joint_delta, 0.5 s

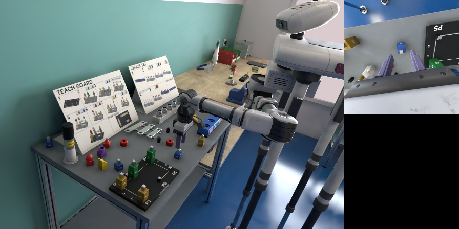R joints -108 97 88 124 83 87 -11, 518 285 966, 0 0 -100, 8 100 0, 46. Torso joints 673. Base. Camera 304 1162 1579, 26 -85 -47, -93 -35 12

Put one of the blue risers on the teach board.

R506462549504559481496500 T506 B500500500
